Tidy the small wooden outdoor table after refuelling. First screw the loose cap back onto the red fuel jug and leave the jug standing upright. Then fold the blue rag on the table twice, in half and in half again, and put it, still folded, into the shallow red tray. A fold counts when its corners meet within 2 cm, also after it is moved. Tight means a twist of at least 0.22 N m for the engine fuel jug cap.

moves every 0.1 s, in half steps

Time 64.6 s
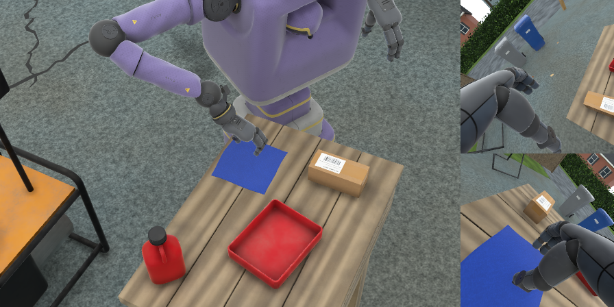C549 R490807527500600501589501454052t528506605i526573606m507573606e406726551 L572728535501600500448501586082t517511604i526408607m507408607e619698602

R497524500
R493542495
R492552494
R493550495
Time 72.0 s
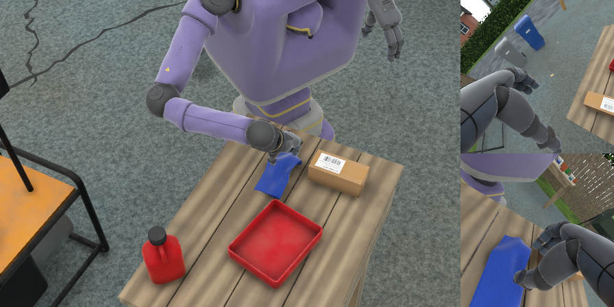C549 R515805514500600500570500571050t528508606i526573607m507573607e437763532 L572728535501600500448501586082t517511604i526408607m507408607e619698602

R503504500500456500500
R503504500499464501500
R500502500499474501500
R501498501499482501500
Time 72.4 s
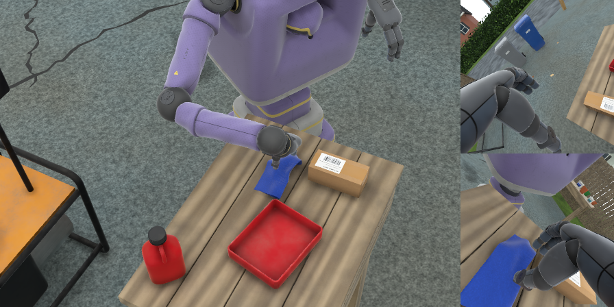C549 R515807513500600500551500586050t528508606i526573607m507573607e444765529 L572728535501600500448501586082t517511604i526408607m507408607e619698602

R501498501
R501498501499498499500
hold
R500496503500500500500
hold
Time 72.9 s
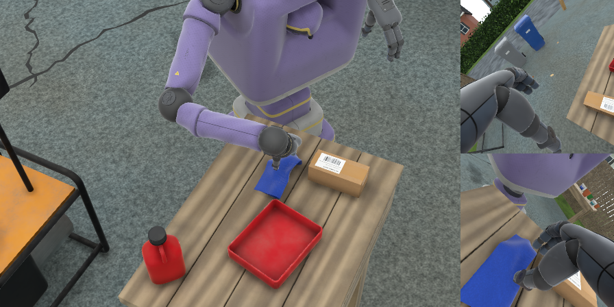C549 R515807513500600500548500588050t528508606i526573607m507573607e445765529 L572728535501600500448501586082t517511604i526408607m507408607e619698602

L501500504
L498516510500504500500
L498534515501508501500
L497558524501512501500
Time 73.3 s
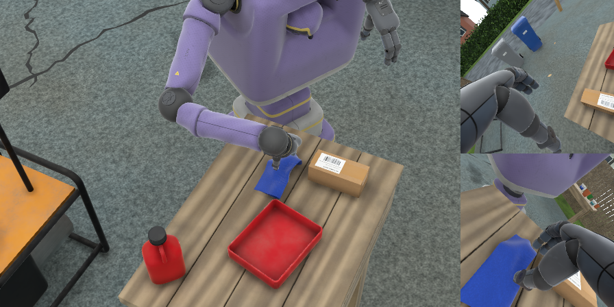C549 R515807513500600500548500587050t528508606i526573607m507573607e445765529 L572733536500600500452500588082t517511604i526408607m507408607e621700602

L495578531499518501500
L492592536500522500500
L492600539500522500500e534552508
L491604541500524500500e532554509
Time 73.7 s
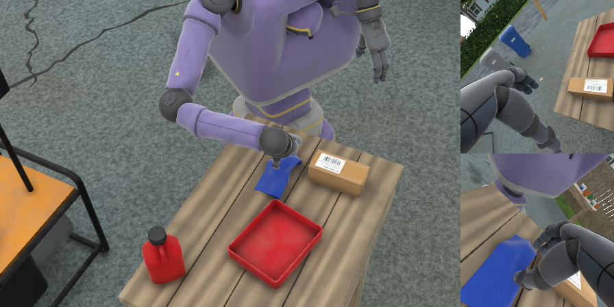C549 R515807513500600500548500588050t528508606i526573607m507573607e445765529 L570755544500600500467500594082t517511604i526408607m507408607e628711604

L492604542500524500500e531556510
L492602542501524501500
L492604539501524501500
L492604539500524500500
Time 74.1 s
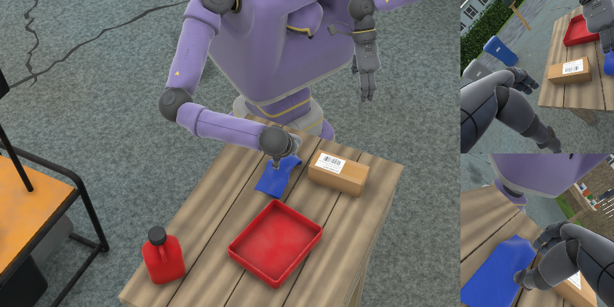C549 R515807513500600500548500587050t528508606i526573607m507573607e445765529 L568778552500600500485500599082t517511604i526408607m507408607e634724606

L492602539500524500500e516562512
L492602539500524500500e512560513
L491598538500522500500e510560515
L492588536500520500500e508556515
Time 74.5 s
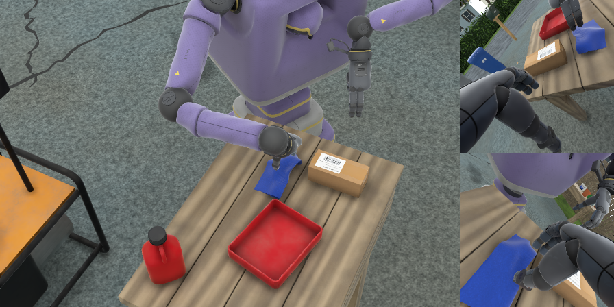C549 R515806513500600500548500587050t528508606i526573607m507573607e445765529 L566800560500600500502500600082t517511604i526408607m507408607e637738608

L494578532500518500500e505552514
L496564525499516501500e504540513
L496550520499512501500
L498536515500508500500
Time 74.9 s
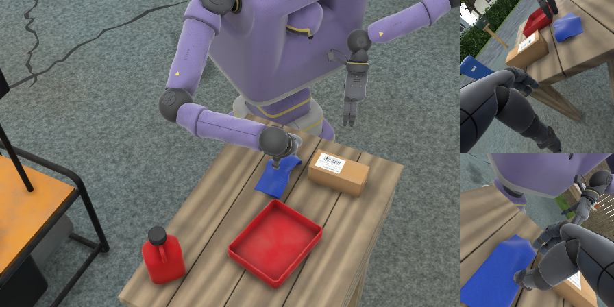C549 R515807513500600500548500587050t528508606i526573607m507573607e445765529 L565814564500600500513500599082t517511604i526408607m507408607e638747611

L498526513500506500500
L498512507
L500502503
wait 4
L500496503
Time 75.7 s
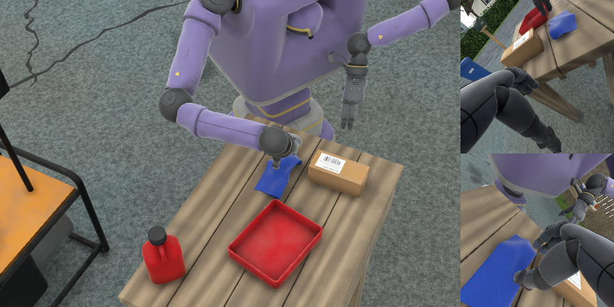C549 R515807513500600500548500587050t528508606i526573607m507573607e445765529 L565817565500600500515500599082t517511604i526408607m507408607e638750612

L501494504
hold
hold
hold
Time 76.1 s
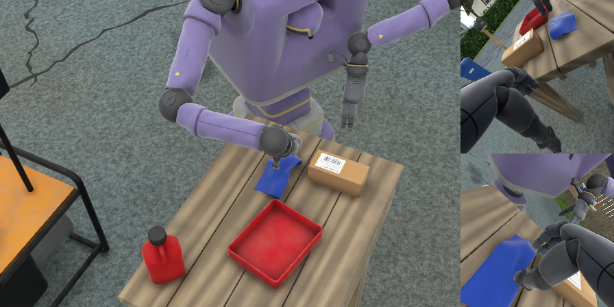C549 R515807513500600500548500587050t528508606i526573607m507573607e445765529 L565816566500600500515500599082t517511604i526408607m507408607e638749612

R499500501500508500500
R496502498500514500500
R493502495500522500500
R492504494500528500500
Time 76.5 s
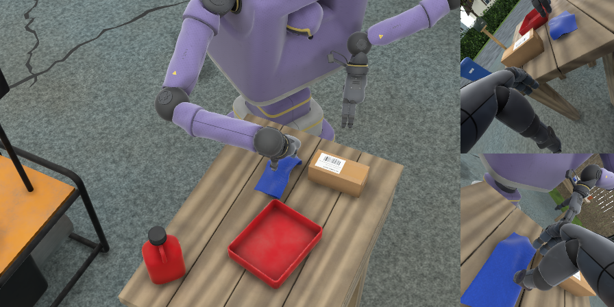C549 R514807512500600500559500580050t528508606i526573607m507573607e443765530 L565816566500600500515500599082t517511604i526408607m507408607e638749612

R489506494500530500500
R489506494500532500500e474492510
R491506492500532500500e474490510
R491506492500532500500
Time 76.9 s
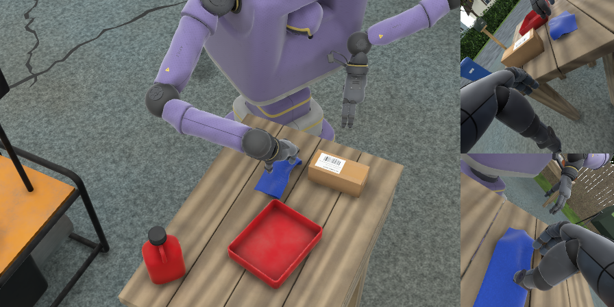C549 R512810510500600500577500564050t528508606i526573607m507573607e437763532 L565816566500600500515500599082t517511604i526408607m507408607e638749612

R491506492499532499500
R491506492499530499500
R490506495500530500500
R492506494500532500500
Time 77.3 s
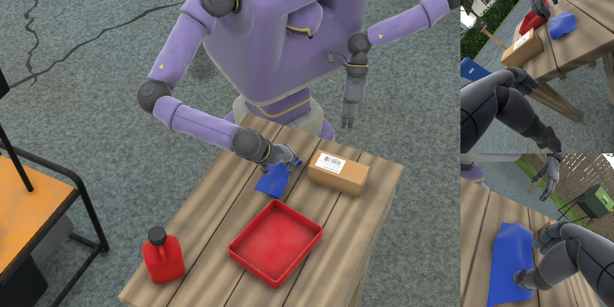C549 R510811508500600500590500544050t528508606i526573607m507573607e431762535 L565816566500600500515500599082t517511604i526408607m507408607e638749612

R491504492500532500500
R489506494500532500500
R490508495500532500500
R493508495500530500500
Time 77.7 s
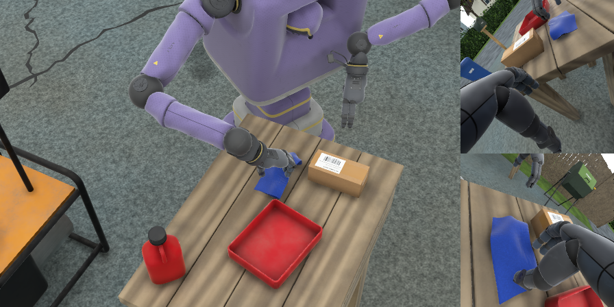C549 R508814506500600500598500521050t528508606i526573607m507573607e426760538 L565816566500600500515500599082t517511604i526408607m507408607e638749612

R495506497500530500500
R496506498500528500500
R496502498500516500500
hold
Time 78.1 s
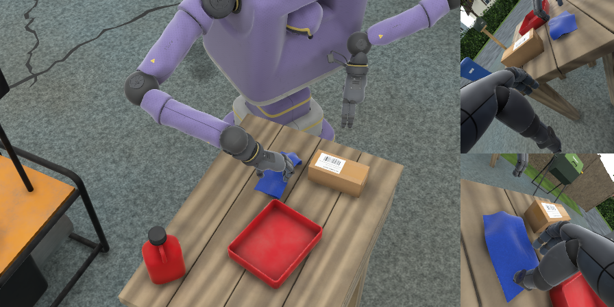C549 R507815505500600500600500505050t528508606i526573607m507573607e423759540 L565816566500600500515500599082t517511604i526408607m507408607e638749612

R501498501
hold
hold
hold
R499504501499502501500
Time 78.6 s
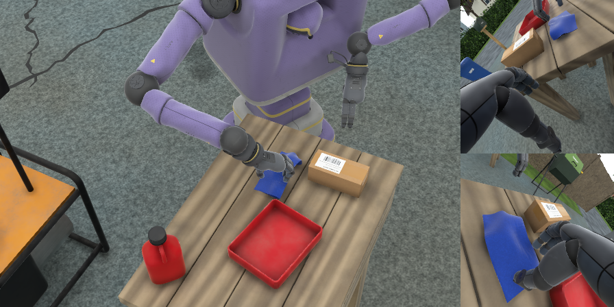C549 R507815505500600500600500505050t528508606i526573607m507573607e423759540 L565816565500600500515500599082t517511604i526408607m507408607e638749612

R496520498499506501500
R496530498
R497528500
R499520501
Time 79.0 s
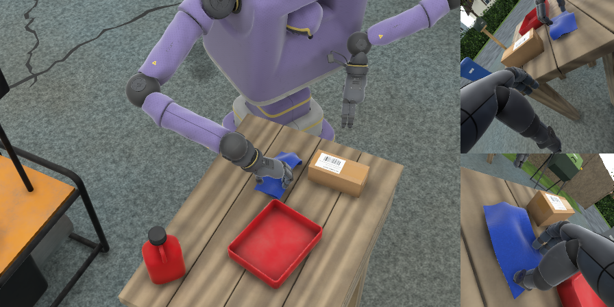C549 R506821505499600500600501503050t528508606i526573607m507573607e424761540 L565816565500600500515500599082t517511604i526408607m507408607e638749612

R500510503
R500504503
R500502503
hold
hold
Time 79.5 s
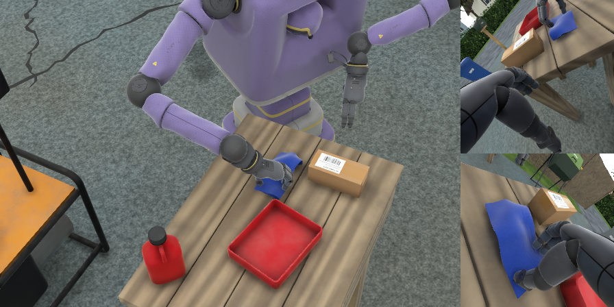C549 R506823505500600500600500503050t528508606i526573607m507573607e424762541 L565816566500600500515500599082t517511604i526408607m507408607e638749612

hold
R500500503500500500500
R500502503501502499500
hold
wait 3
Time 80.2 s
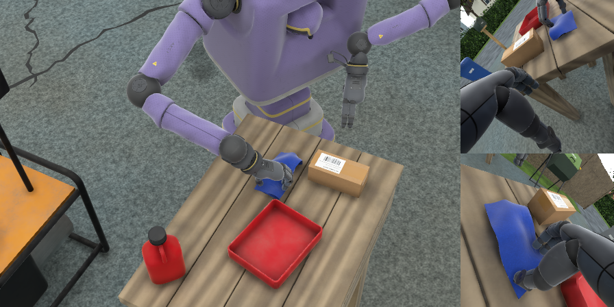C549 R506823505500600500600500502050t527508606i526573607m507573607e424762541 L565816566500600500515500599082t517511604i526408607m507408607e638749612

R500500503500494500500
R498500504499486501500
R494502505499478501500
R493502507500474500500
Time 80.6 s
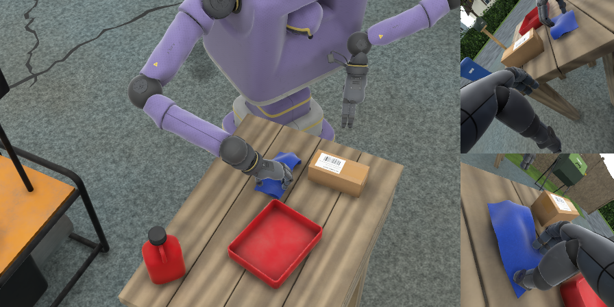C549 R506823505500600500599500511050t528508606i526574607m507574607e425763540 L565816566500600500515500599082t517511604i526408607m507408607e638749612

R493502507500472500500
R493502507499470501500
R493502507499470501500
R493502507500472500500
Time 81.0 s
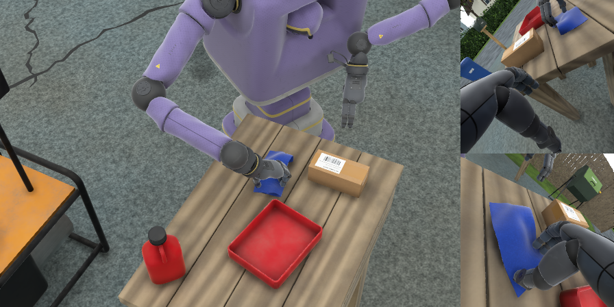C549 R505823505500600500595500532049t528509605i526574607m507574607e427764539 L565816566500600500515500599082t517511604i526408607m507408607e638749612

R491502508500472500500
R490502506499472501500
R493502507499476501500
R494502505501482501500
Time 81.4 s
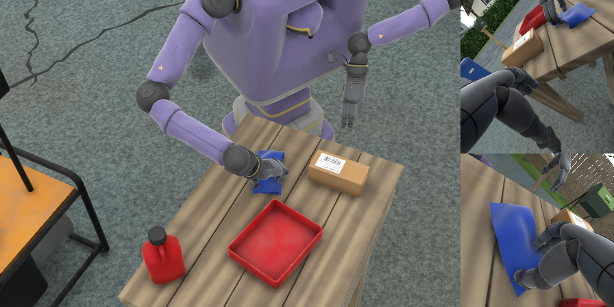C549 R503823506501600499587500549049t528509605i526574607m507574607e430765538 L565816566500600500515500599082t517511604i526408607m507408607e638749612

R496502504501488501500
hold
hold
hold
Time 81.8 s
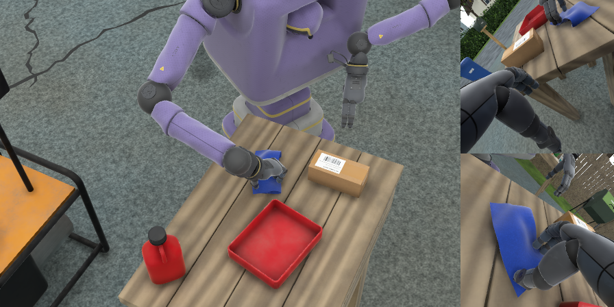C549 R503823506500600500584500554049t528509605i526574607m507574607e431765537 L565816566500600500515500599082t517511604i526408607m507408607e638749612

R500484503
R498466504499500501500
R501454513499510501500
R504456526499522501500 L500498503
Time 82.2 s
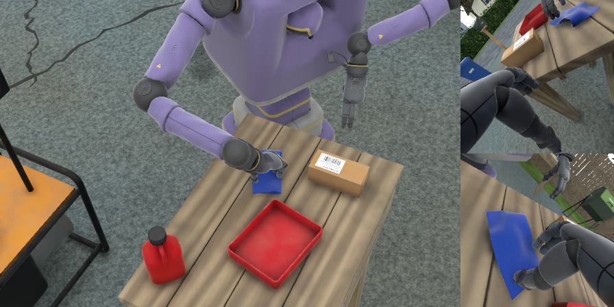C549 R503816508499600500587501549049t528509606i526574607m507574607e428763537 L565816565500600500515500599082t517511604i526408607m507408607e638749612

R507472532500528500500
R505488520500518500500
R501498507500506500500
R500498503
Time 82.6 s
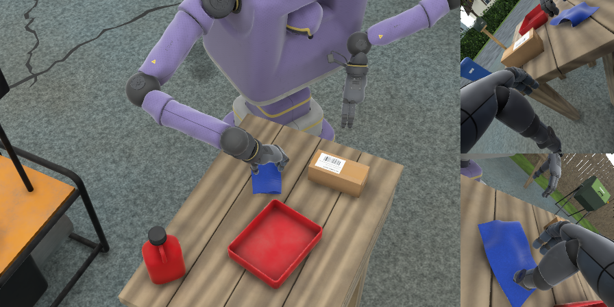C549 R504814511499600500592501539049t528508606i526574607m507574607e424760539 L565816565500600500515500599082t517511604i526408607m507408607e638749612

hold
hold
R502496511500508500500
R504496523500520500500
R505496536500534500500
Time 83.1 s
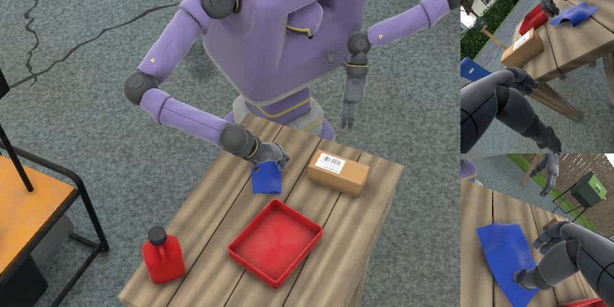C549 R504814513499600500595501532049t528508606i526574607m507574607e422759541 L565816565500600500515500599082t517511604i526408607m507408607e638749612

R509494549500548500500
R510494556500552500500
R510494556500552497500
R510494550500546497500e482496519
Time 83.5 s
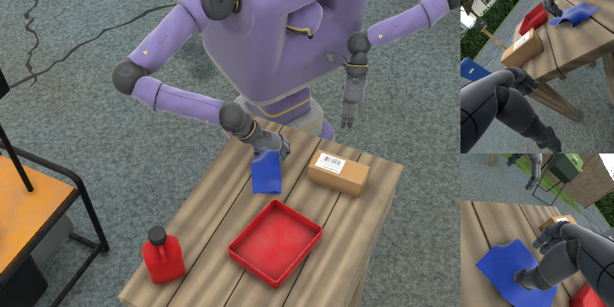C549 R506813524499600500600501496049t528508606i526574607m507574607e415752545 L565816566500600500515500599082t517511604i526408607m507408607e638749612

R508494542501538499500e489506515
R505496530501530499500e495508510
R505494520500522500500
R504496513500512500500
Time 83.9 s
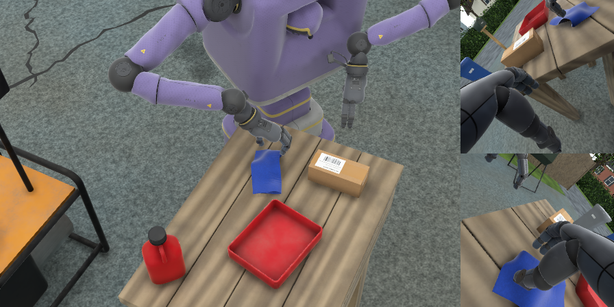C549 R507813531500600500596500473049t528508606i526574607m507574607e413753547 L565816565500600500515500599082t517511604i526408607m507408607e638749612

hold
hold
Rt500501500i500499500m500499500
Rt499514500i500496499m500496499
Rt499517501i500496500m500496500
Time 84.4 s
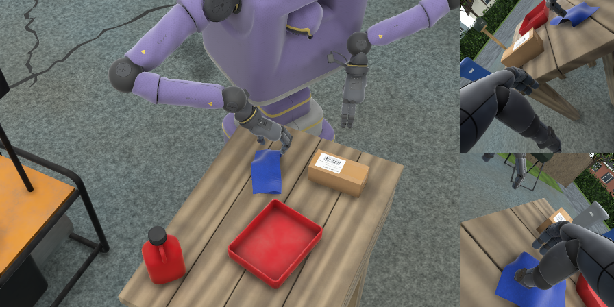C549 R507813531500600500596500472042t527514606i526572607m507572607e413753548 L565816565500600500515500599082t517511604i526408607m507408607e638749612

Rt499516500
Ri500499500m500499500
hold
hold
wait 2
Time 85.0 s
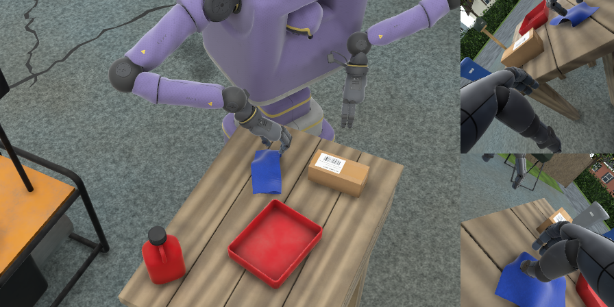C549 R507813531500600500596500472028t527526606i526570606m507570606e413754547 L565816565500600500515500599082t517511604i526408607m507408607e638749612

R501504501500502500500
R507518499500504500500
R511528498500506500500
R513532496500506500500
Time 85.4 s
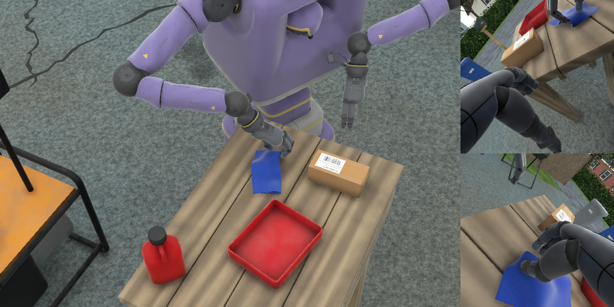C549 R509818530500600500595500469028t527526606i526570606m507570606e414758548 L565816565500600500515500599082t517511604i526408607m507408607e638749612

R510528496
R507522499499504501500
R506514500
R503508503
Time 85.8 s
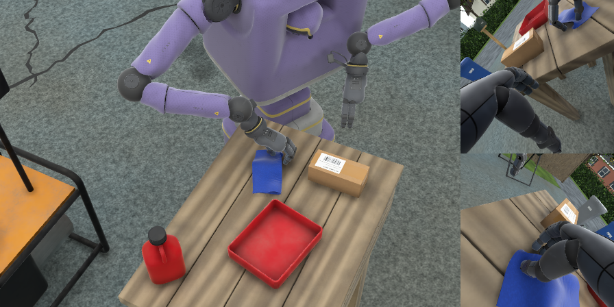C549 R510822530500600500594500466028t527526606i526570606m507570606e417763549 L565816566500600500515500599082t517511604i526408607m507408607e638749612

R500504503
R500504503
hold
hold
hold
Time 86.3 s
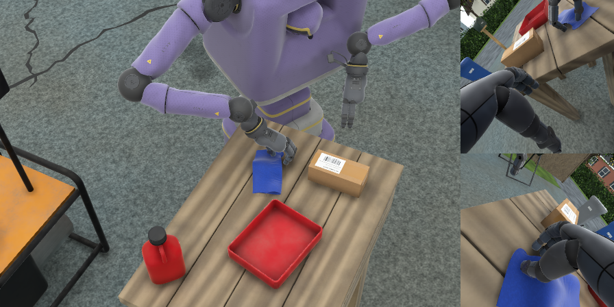C549 R511822530499600500594501467028t527526606i526570606m507570606e417764549 L565816566500600500515500599082t517511604i526408607m507408607e638749612

R500494506
R501486507500500497500
R505486514
R507492520
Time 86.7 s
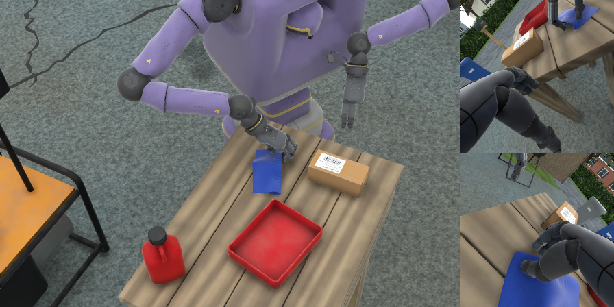C549 R511821532501600500594500467028t527526606i526570606m507570606e416763549 L565816565500600500515500599082t517511604i526408607m507408607e638749612

R506500513
R502504506
hold
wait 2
R500500503
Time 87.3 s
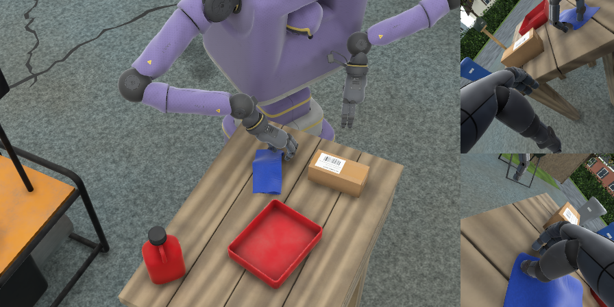C549 R512822533501600500594499467028t527526606i526570606m507570606e417764549 L565816565500600500515500599082t517511604i526408607m507408607e638749612

R500504503
R501506501
R501506501
R500506503
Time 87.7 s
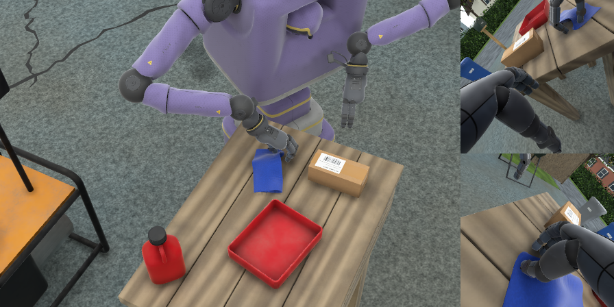C549 R512823533501600500594499467028t527526606i526570606m507570606e417765549 L565816566500600500515500599082t517511604i526408607m507408607e638749612

R500506503
hold
hold
R500504503
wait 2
Rt500507500i500491501m500491501
Ri500490500m500490500
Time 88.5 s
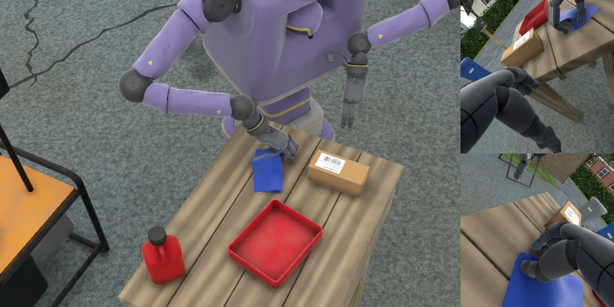C549 R512823533501600500594500467026t527526606i526569607m507569607e417765549 L565816566500600500515500599082t517511604i526408607m507408607e638749612

Ri500490500m500490500
Ri500489498m500489498
Ri500489498m500489498
Ri500490498m500490498
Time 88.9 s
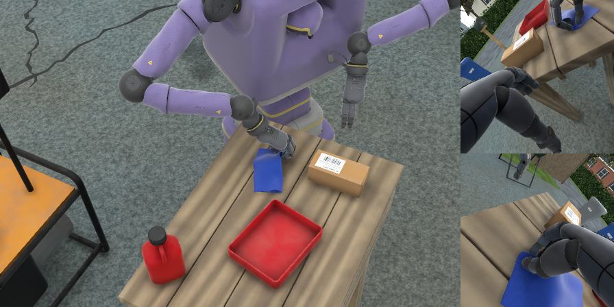C549 R512823533501600500594499467007t527532606i526555606m507555606e417765549 L565816566500600500515500599082t517511604i526408607m507408607e638749612

Ri500490498m500490498
Ri500490497m500490497
Ri500491497m500490497
Ri500492497
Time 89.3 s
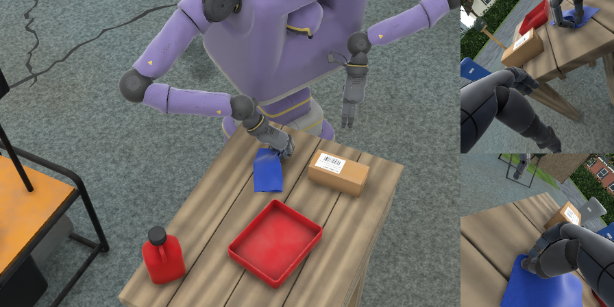C549 R512823532501600500594499467003t528530606i526548605m507548605e417765549 L565816566500600500515500599082t517511604i526408607m507408607e638749612

hold
hold
R494488502500500503500 L500498503499502501500
R493470501 L500498503497506505500
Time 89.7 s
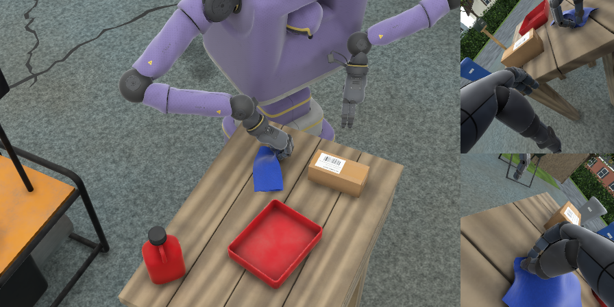C549 R512822532500600501594500467001t528529606i526545604m507545604e417765549 L565816565499600500515501599082t517511604i526408607m507408607e638749612

R493454498499500501500 L501498504494512511500
R489448499 L503498503492516515500
R489448499 L503498503491518516500
R487448498 L503498503488520519500
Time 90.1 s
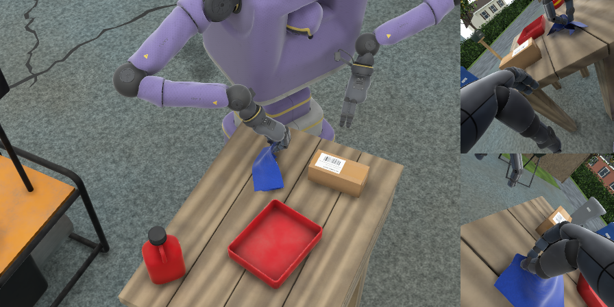C549 R510812532499600500594501467000t528529607i526545604m507545604e415757547 L565816565489599495526508596082t517511604i526408607m507408607e643750619

R482450498 L503498503489522521500
R479452497 L504498504489522521500
R478456496 L503498503489520518500
R476462497 L503500503489516515500
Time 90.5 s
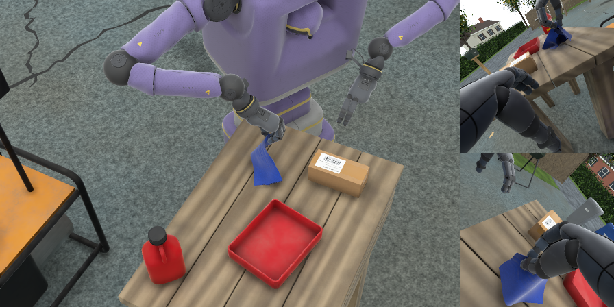C549 R505802530499600500594501467000t528529607i526545604m507545604e411745547 L565816566474596490539520590082t517511604i526408607m507408607e647752626

R479472497 L503500503494512511500
R485480498 L503498503497508508500
hold
R499494501 L499498501
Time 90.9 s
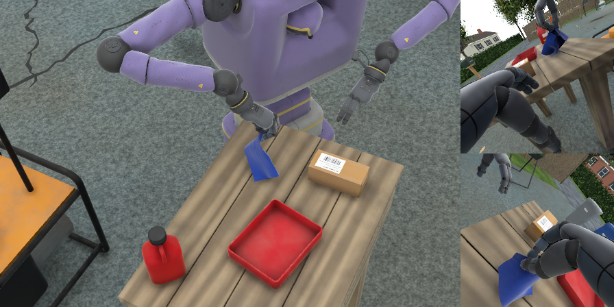C549 R502798529499600500594501466000t528529607i526545604m507545604e409737548 L566816566467594488543526586082t517511604i526408607m507408607e648752629

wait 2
L500498503
hold
L499496501499500501500
L491490490497502505500
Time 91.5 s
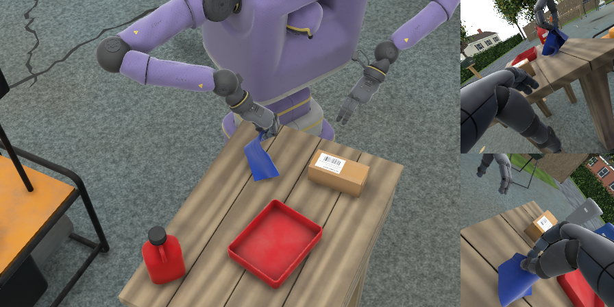C549 R502798529499600500594501467000t528529607i526545604m507545604e409737548 L565816566467594488543526586082t517511604i526408607m507408607e648753629

L479480476495504512500
L464468460493506519500
L455462446490506525500
L448458439487506528500
